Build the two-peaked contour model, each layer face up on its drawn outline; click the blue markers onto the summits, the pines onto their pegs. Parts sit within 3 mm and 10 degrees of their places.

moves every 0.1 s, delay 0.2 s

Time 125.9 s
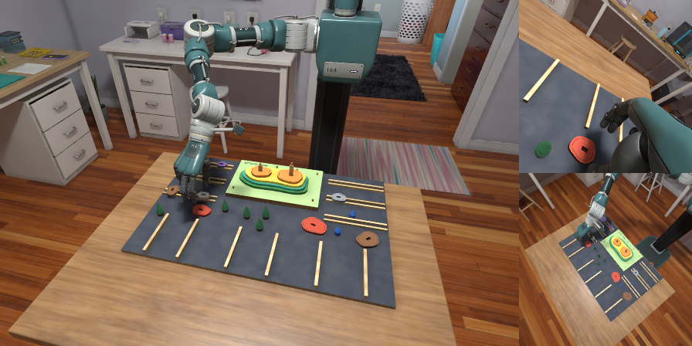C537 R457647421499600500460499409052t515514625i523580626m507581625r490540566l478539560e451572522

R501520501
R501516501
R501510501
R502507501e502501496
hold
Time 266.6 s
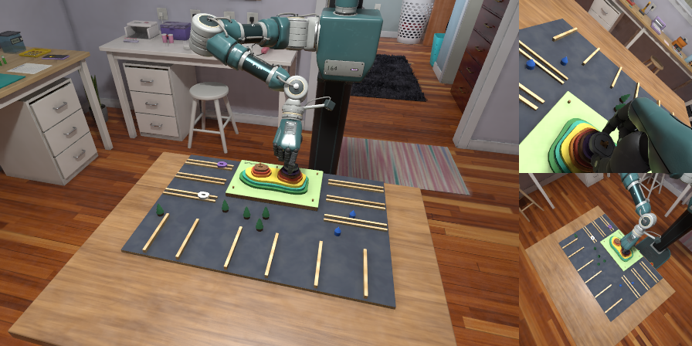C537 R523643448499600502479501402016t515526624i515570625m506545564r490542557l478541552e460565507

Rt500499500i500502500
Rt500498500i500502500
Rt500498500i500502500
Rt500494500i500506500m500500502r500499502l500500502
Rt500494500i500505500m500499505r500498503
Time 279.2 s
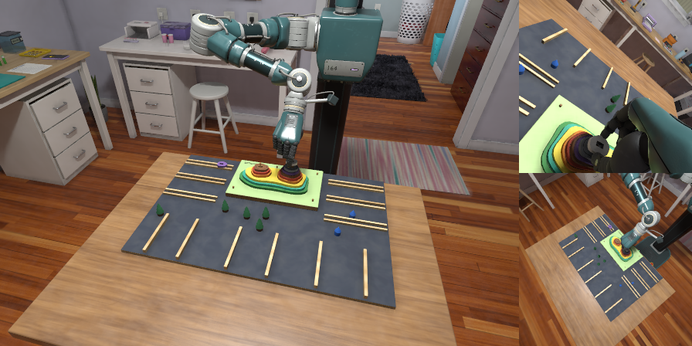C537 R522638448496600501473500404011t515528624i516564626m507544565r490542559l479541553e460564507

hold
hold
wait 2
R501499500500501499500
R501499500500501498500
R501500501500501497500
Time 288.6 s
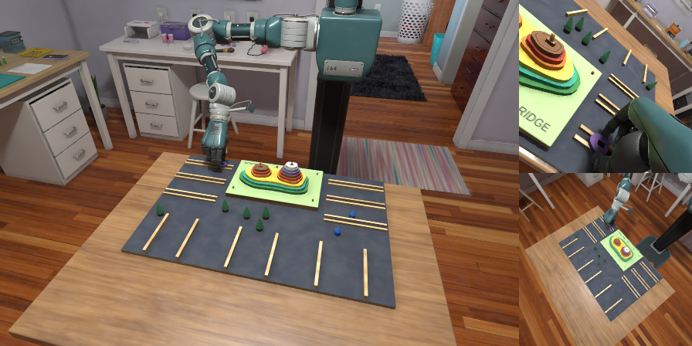C537 R466659475500600500480500402012t515528625i515566626m506544574r490540566l478539559e447578571

Rt501509499i501493499m500500497r500500497l501501497
Rt500508499m500500497r500500497
hold
Rm500500497r500500497l500500498
hold
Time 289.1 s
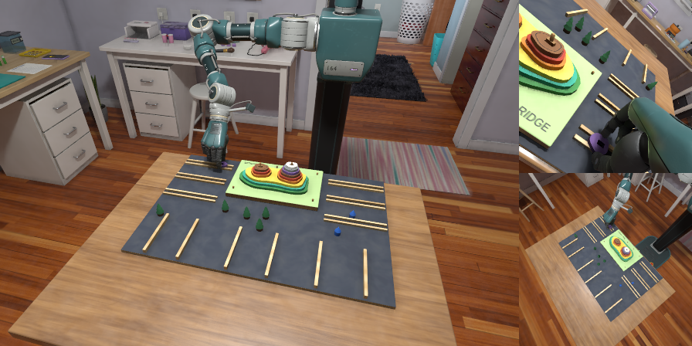C537 R466659475500600501480500402011t515529624i516565626m506544570r491540562l479540556e447578571

R501499501m500500497r499501498l500500498
R501498501
R501497501
R501495500m500500499r500501499l500501499
R501494500
R501492500
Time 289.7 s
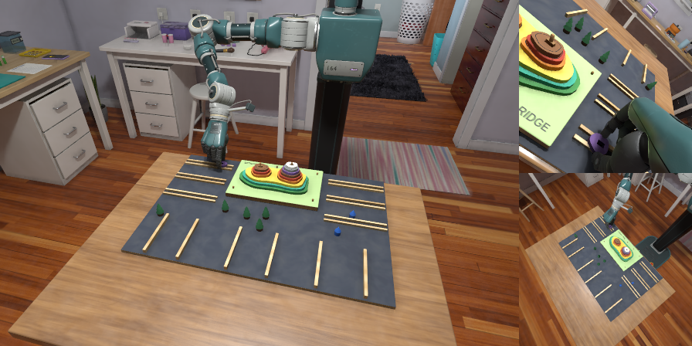C537 R466658475500600501480500402011t515529624i515565626m506544566r490541559l479540554e447578572

R502491501
R502490501
R501491500
R501492500
R501493501
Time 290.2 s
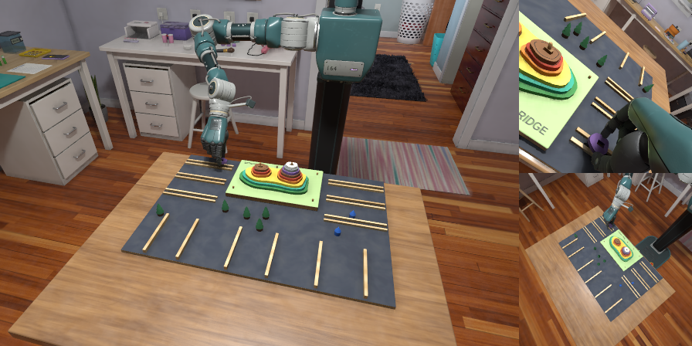C537 R466654475500600500480500402011t515529624i515565626m506544565r490541558l478541553e448578573

R501495501
R501496501
hold
hold
hold
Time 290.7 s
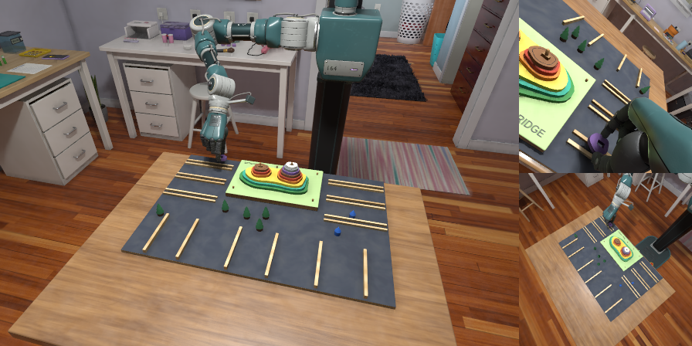C537 R466651475500600501480500402011t515529624i515565626m506544565r490541558l478541553e448578575

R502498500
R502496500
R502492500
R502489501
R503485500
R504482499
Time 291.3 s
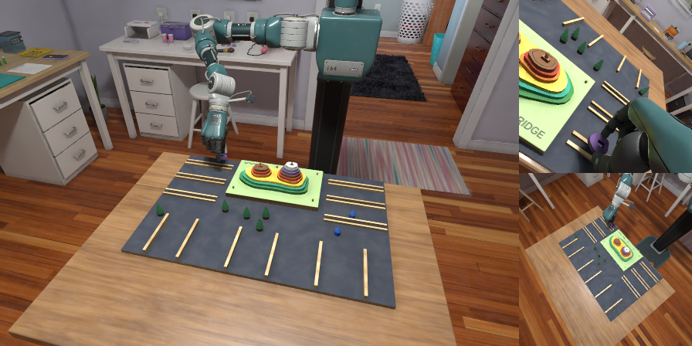C537 R466650475500600501480500402011t515529624i515565626m506544565r490541558l478541553e448578575

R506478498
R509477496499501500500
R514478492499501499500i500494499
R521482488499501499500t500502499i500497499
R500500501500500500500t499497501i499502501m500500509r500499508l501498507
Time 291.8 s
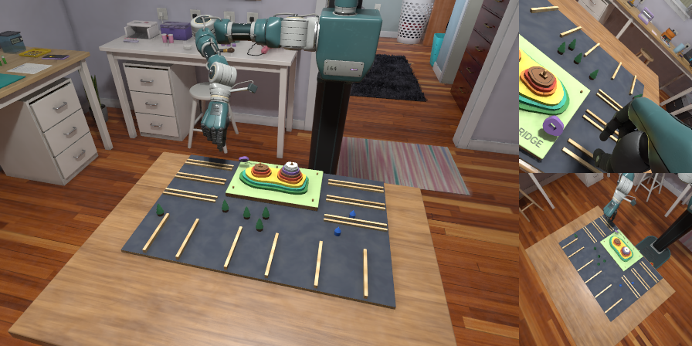C537 R468640474500600500480500402003t515534623i516560625m506544565r490541558l478541553e448578576

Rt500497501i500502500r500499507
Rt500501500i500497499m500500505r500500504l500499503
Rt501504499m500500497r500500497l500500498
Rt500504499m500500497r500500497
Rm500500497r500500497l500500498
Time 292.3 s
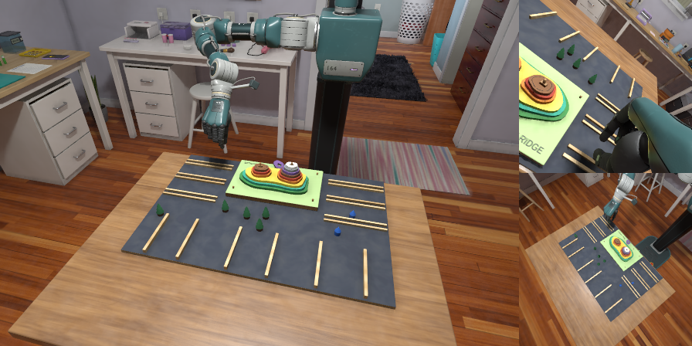C537 R469638473501600499479499402003t515533624i516559624m506544573r490540565l479539559e448578575

Rm500500497r500500497l500501498
Rt500499500i500501501r500500498
Rt500491503i499511504m500500504
Rt499476504i500523505m499503528r500500501l501500500
Rt499461502i503534503m498534553r500500502l500500501
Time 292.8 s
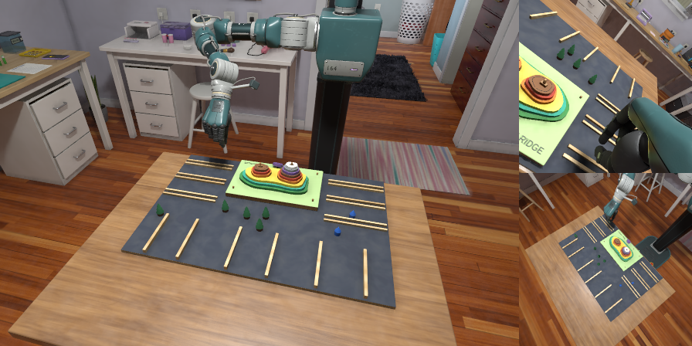C537 R470638473500600499479500402000t515537623i516555623m506544568r490541560l479540555e448578575

Rt500461498i505532499m498557549r500498503l500500503
Ri505521498m501552527r500499503
Rt501487497i505514497m502529505l500500503
Ri504511497m502514500r500500502
Ri502507498r500500502
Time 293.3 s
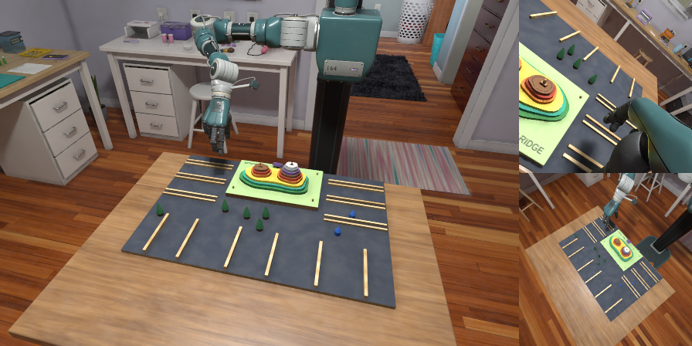C537 R470638473500600499479500402086t515493624i520595627m504592626r490539563l479540557e448578575

R502500500t500504501i501497500m500494500r500501502l500499501
R503499500500499500500t500510502i500489501m500489500
R505499501500497500500t499512501i500487501m500489500
R507498501501494500500t499512500i500489500m500490500
R509498501501492500500t500509500i500490500m500489500
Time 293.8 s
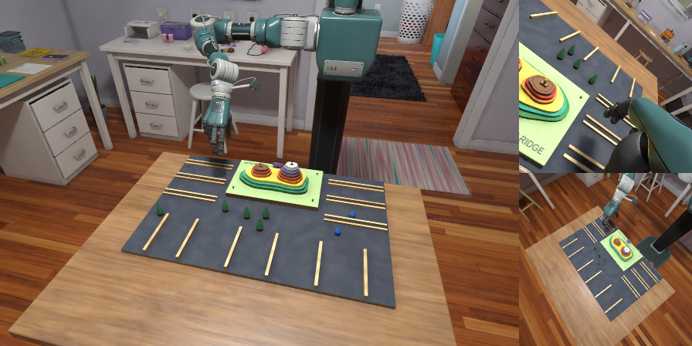C537 R470639473501600500480500402090t516493624i524599626m506597626r490540566l479539559e448578575

R510497501502490500500t500510500i500490500m500488500
R512497501502487500500t500511500i500490500m500488500
R513497501502485500500t500510500i500491500m500495500
R513497501503483501500t500508500i500495500m500495500
R513497502503483501500t500502500i500497500
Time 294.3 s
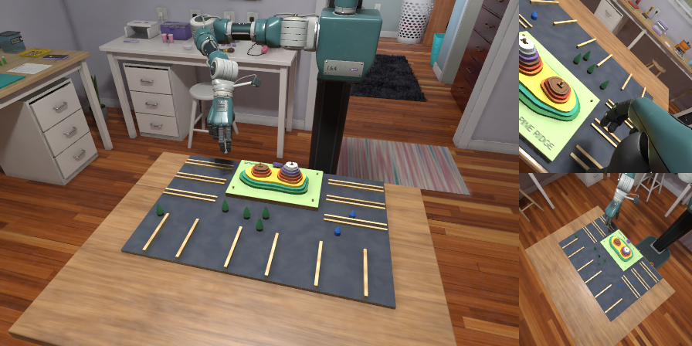C537 R473638473500600502493502400060t515508625i524583626m506582626r490540566l478539559e448578574

R513496501503483500500t500503500
R512496501503483500500t500502499i500497499m500498499
R512497501503482501500t500502500i500499500m500500499
R511498501503482501500
R511498501502483501500i500501500m500501500
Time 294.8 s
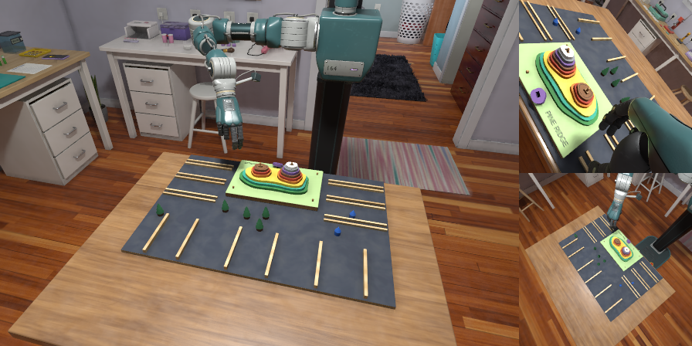C537 R480636473498600507525507404043t515518625i524575626m506575626r490540566l478539559e447577570

R511498501502483501500
R511498502502483502500
R511498501503483502500
R511499501503483502500
R510499501502482502500
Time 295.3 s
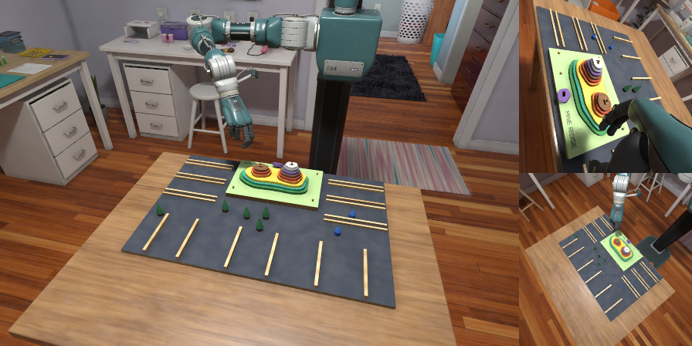C537 R485635474493599510553512416042t515518625i524575625m506575625r490540566l478539559e446575564

R510499502502482502500
R510498502502483502500
R511498501502483502500e500494485
R510499501502483503500e500493485
R510500502501483503500e501494485
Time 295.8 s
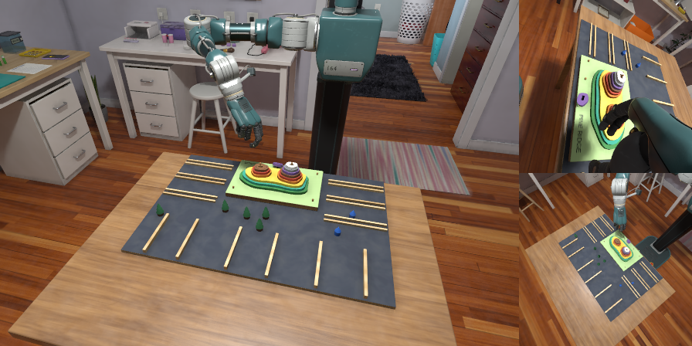C537 R489635474486598511576518437042t515518625i524575625m506575625r490540566l478539559e445574557

R510500502501483503500
R510499502501482503500
R510499502501482502500
R510500502501483502500
R510500502501483503500
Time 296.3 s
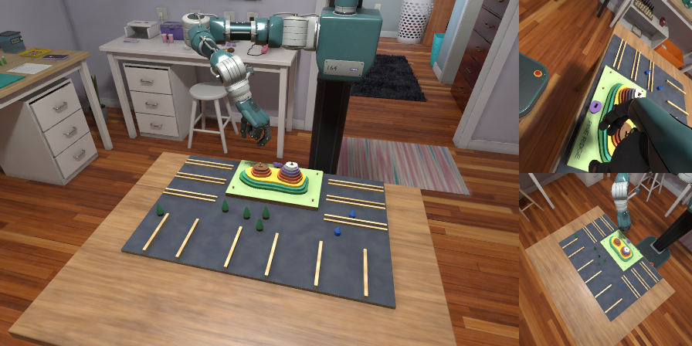C537 R494635474478597507590523464042t515518625i524575625m506575625r490540566l478539559e446571548

R511500503501483503500
R511500502500483503500
R510501502500483503500
R510501502500482503500e503495486
R510501503500482503500e503494487
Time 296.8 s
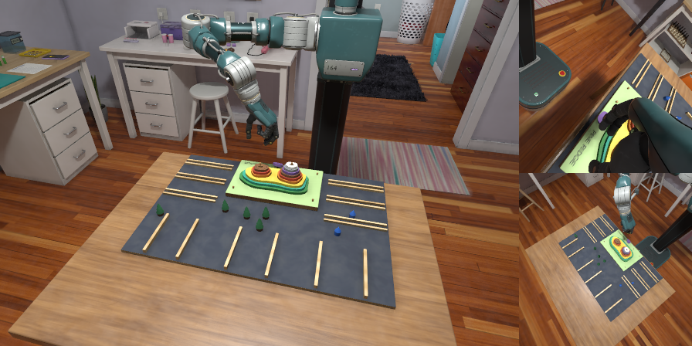C537 R498635475472596501596528493042t515518625i524575625m506575625r490540566l478539559e446570541

R510500503499483503500
R510501503499483503500
R510502503499483503500
R510502503499483503500
R511502503499483503500
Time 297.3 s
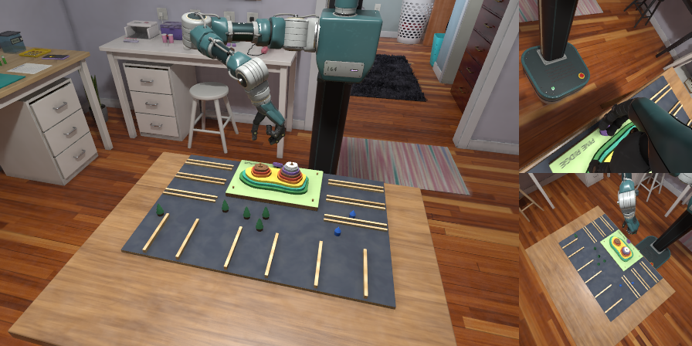C537 R502635475469595492593532520042t515518625i524575625m506575625r490540566l478539559e448568534

R511502503499482502500
R511502503499482502500
R510503503498483502500
R510503503498483503500e504496489
R510503503498483502500
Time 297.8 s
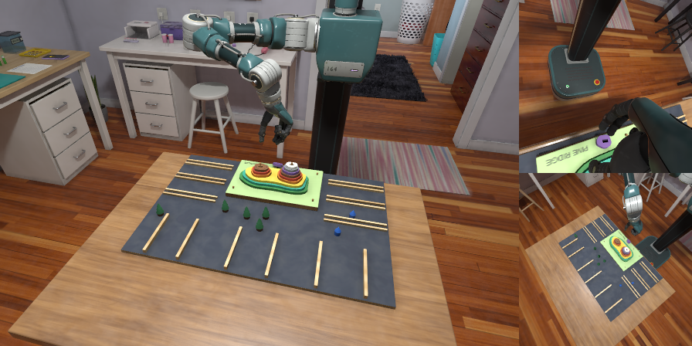C537 R508637476469593479579537549042t515518625i524575625m506575625r490540566l478539559e450567527

R512502503498482502500
R512503503498483502500
R513504503498483502500
R513505503498484502500
R512506502498485501500
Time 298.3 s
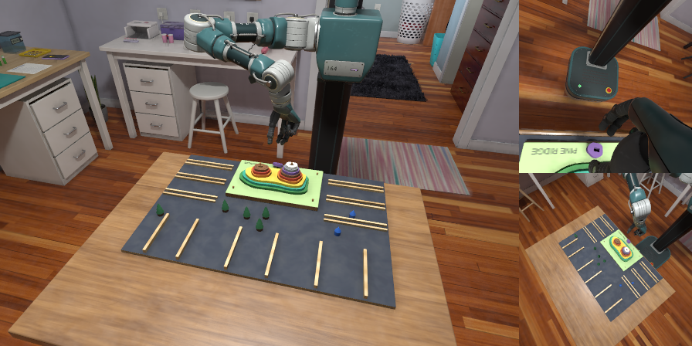C537 R513638477474591467559542569042t515518625i524575625m506575625r490540566l478539559e452566521

R509508500498488501500
R505511498499493500500
R502511496500497500500
R501509496500499500500
R501505498
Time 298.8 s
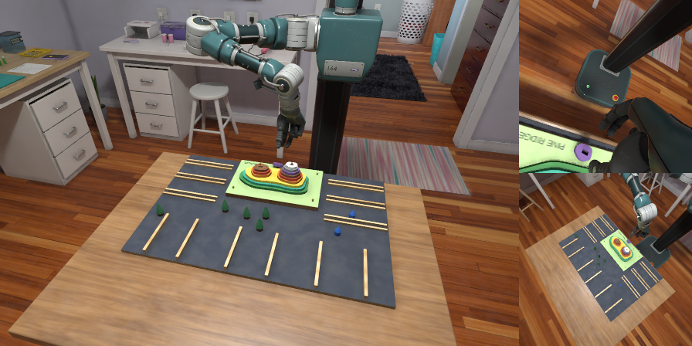C537 R518642477480589459541545579042t515518625i524575625m506575625r490540566l478539559e455568516

R500502500
hold
hold
hold
R501500500t500503499i500497500m500497500
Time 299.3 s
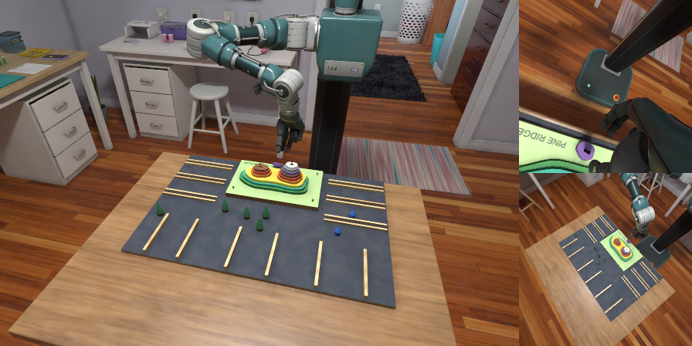C537 R518645475481589459540545580042t515518625i524575625m506575625r490540566l478539559e455569515

R501502499t500506499i500498500m500499500r500500499e501498499
R500504498t500502500i500499500r499500500
R500505498t500501500i500499500m500499500r499500500
R500505498t500504500i500497500m500497500r500500499l501500499
R500505499501500500500t500499500i500501500m500501500r501500500l501500500
R499505498t500499500i501500500m500499500
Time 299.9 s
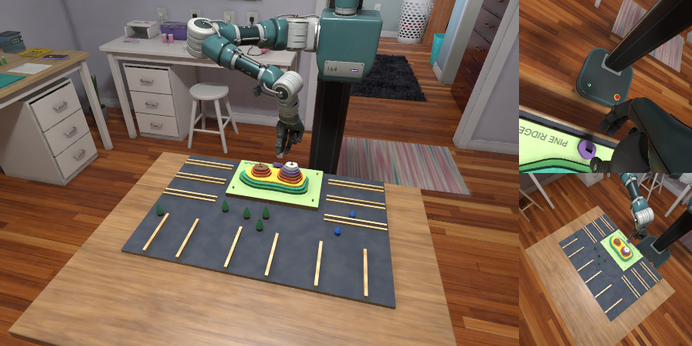C537 R517646474481589459540545580037t515522624i524573625m506574625r490540566l478539559e455569514

R499505498i500501500r500500501l500500501
R499505498500499500500
R500505499
R500505499
R500504498
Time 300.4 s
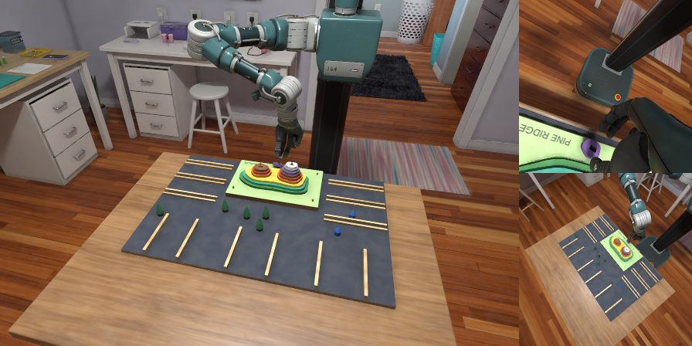C537 R516649473481590460540544580036t515522624i524573625m506572625r490540566l479539560e456570513

R499504498501500501500
R499504498
R500505498
R500504499
R500504499
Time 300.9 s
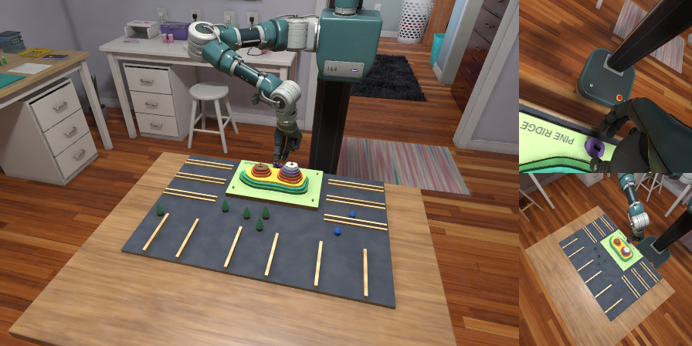C537 R516652472481590461539544581036t515522624i524573625m506572625r490540566l479539560e456571512

R500504499
R500505498
R501505499
R501504499
R500504499
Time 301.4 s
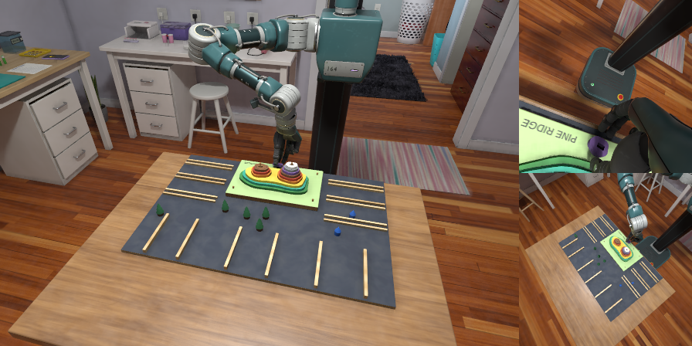C537 R515654471481590460539544581036t515522624i524573625m506572625r490540566l479539560e457572511

R500503498
hold
R501500500
hold
hold
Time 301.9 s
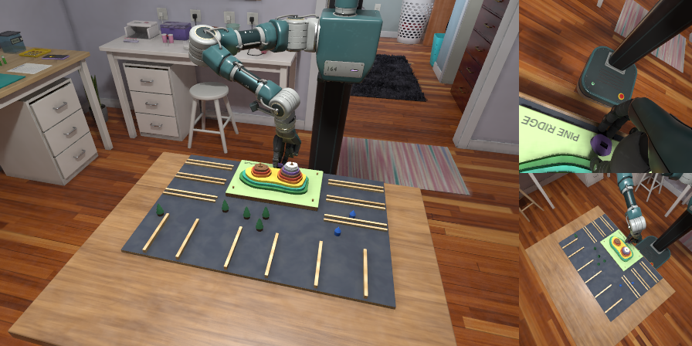C537 R515656470481590460539544581036t515522624i524573625m506572625r490540566l479539560e457573511

Rt500504500i500496500m500496500
Rt500510500i500490500m500491500
Rt500511500i500488500m500495500
Rt500501499i500501499m500500499r500500499l500500499
Rt501500499i499503499m500499498r500500497l500500497
Rl501500497
Rt501506499i500496500m500493499r500500497
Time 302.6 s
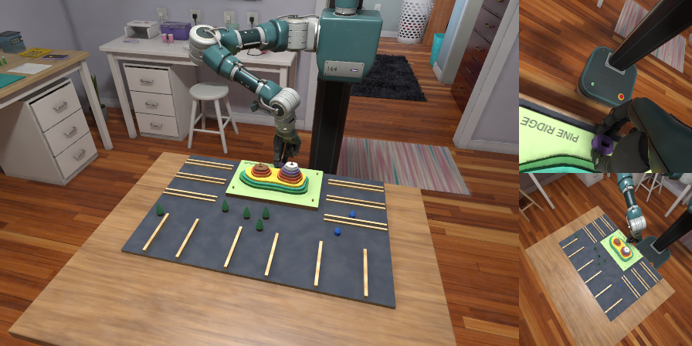C537 R515656470481590461539544581025t515529624i524567625m506570625r490540566l479539559e457573511

Rr500500497l501501498
Rl500500498
Rr500500497l500500498
Rr500500497l500500498
Rl500501498
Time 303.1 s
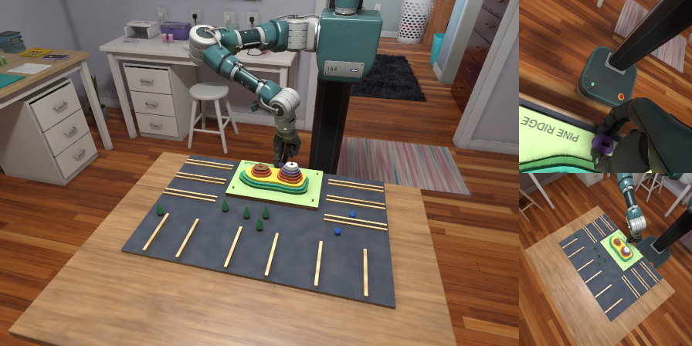C537 R515656470481590461539544581023t516530624i524566625m507569626r490540561l479540555e457573511

R501499500r500501498
R501497500
R501495501r500501499l500501499
R501494500r499501499
R501494500r499501499
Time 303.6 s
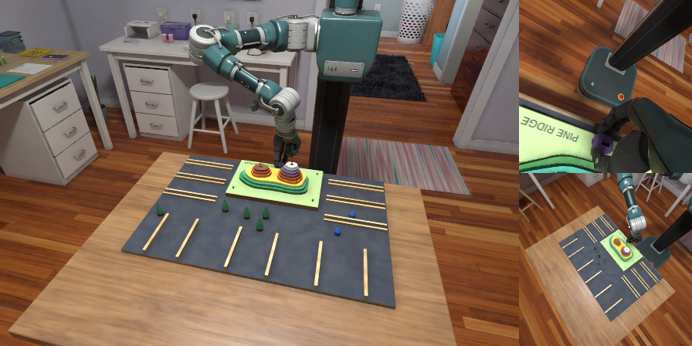C537 R515656470481590461539544581022t516530624i524566625m507569626r490541558l479540553e457573511

R500493499r500501499
R500493497
R500494498r500501500
Rt500503499m500497499r500500501
Rl500499501
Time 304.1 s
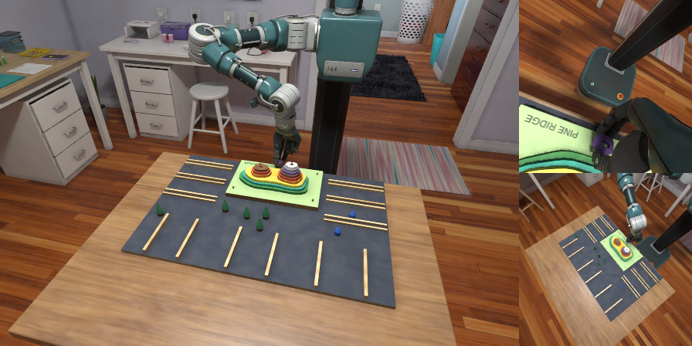C537 R515653469481590460539544581022t516530624i524566625m506567625r490542557l478541552e457572511

Rr500500502
R501500500
hold
R501499500500501500500
R501498500500502500500
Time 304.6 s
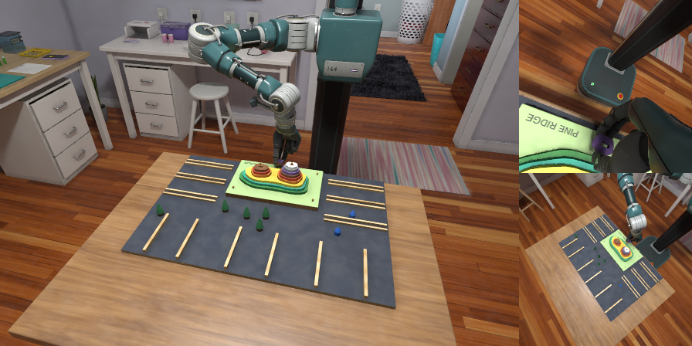C537 R515652469481590460539544581022t516529624i524565625m506567625r490542559l478540553e457572511

R501497500500504500500
R501495500501506500500e499496501
R501494499501508499500e500495501
R501494499501509499500
R500494499501511500500
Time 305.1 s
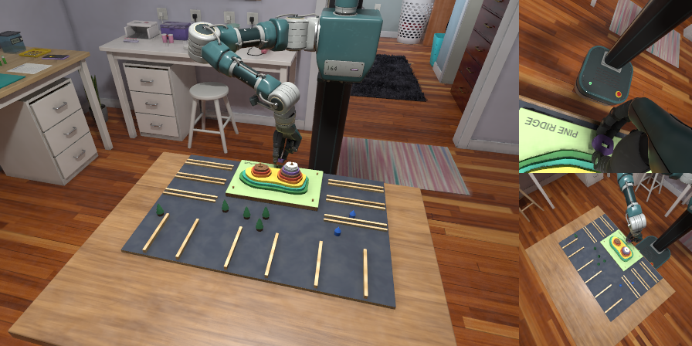C537 R514651469479590462543543579022t516529624i524565625m506567625r490542559l478540553e457571511

R500492499502514500500
R501492499502516499500
R501492498502517498500
R500492498502517498500
R500493498502517499500
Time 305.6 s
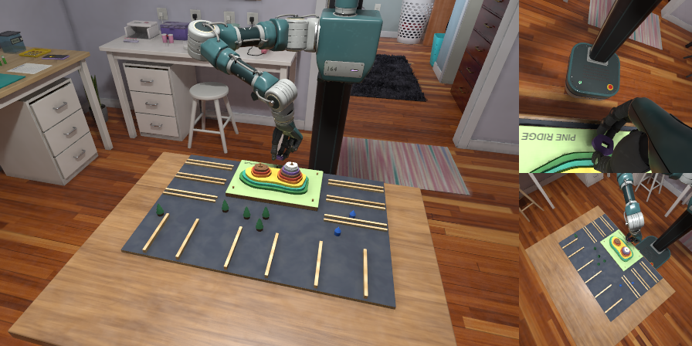C537 R514648468473592471562540567022t516529624i524565625m506567625r490542559l478540553e456570512

R501493498502517499500
R501493498501517498500
R500493498501517498500e497496506
R499494499501517498500
R500494498501517498500
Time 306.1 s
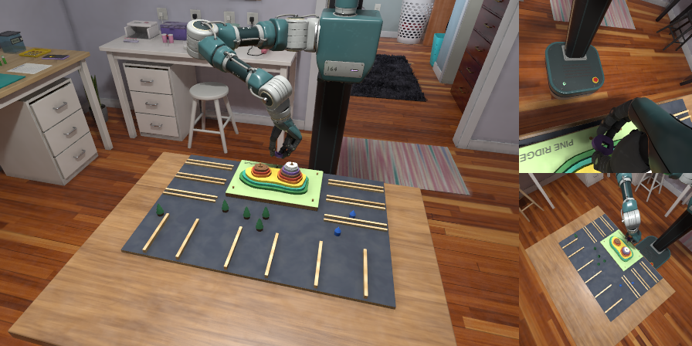C537 R513644467469593483581536546022t516529624i524565625m506567625r490542559l478540553e455570515

R500495499501517498500
R499494498501517498500
R499494498501517498500
R499494498501517498500
R499494498500517497500
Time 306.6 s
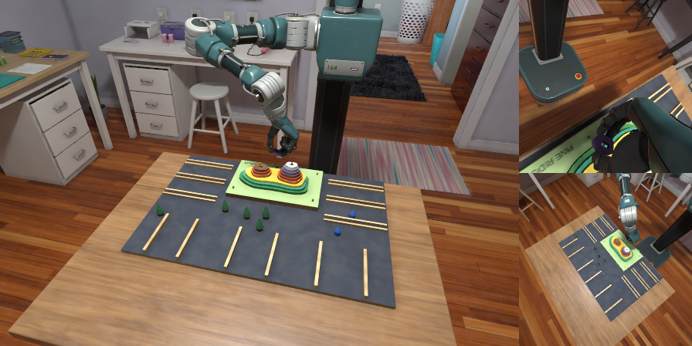C537 R512642466469595495593532520022t516529624i524565625m506567625r490542559l478540553e453569518

R499494497500517497500
R499495497500517498500e497497509
R499495497500517498500
R498495498500517497500
R497495498500517497500
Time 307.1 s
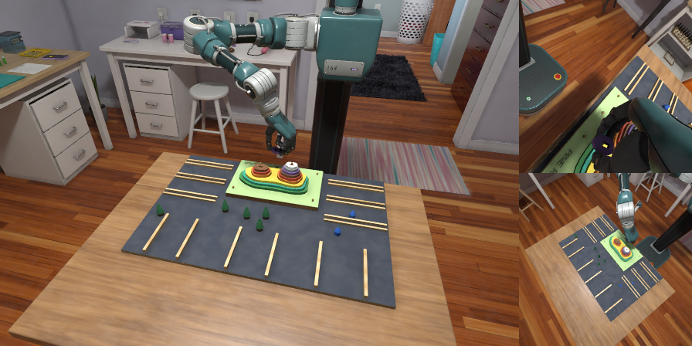C537 R512639465472596504596528494022t516529624i524565625m506567625r490542559l478540553e451568523

R497497498500517498500
R498497497499517498500
R498496497499517498500
R498496497499517498500
R497497497499517497500
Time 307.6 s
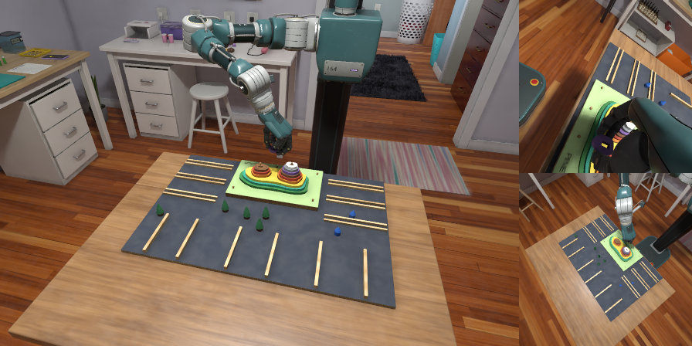C537 R510637464479597511591523465022t516529624i524565625m506567625r490542559l478540553e449569528

R497497497499517497500e497498511
R497498497499517498500
R497498496498517498500
R497499496498517498500
R497498497498517498500
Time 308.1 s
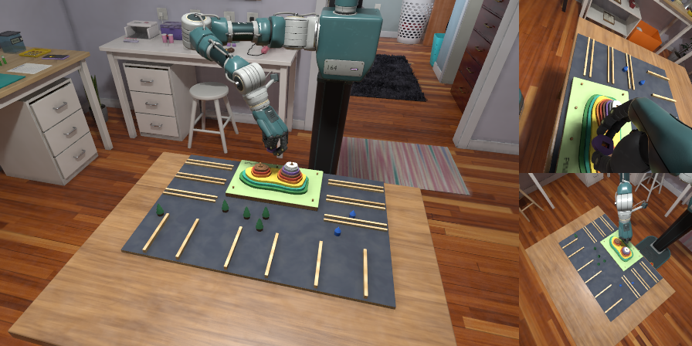C537 R508636462489598515575518437022t516529624i524565625m506567625r490542559l478540553e448568533

R498498497498517499500
R497499497498517499500
R496499497498517498500
R496500497498517498500
R497500496497517499500
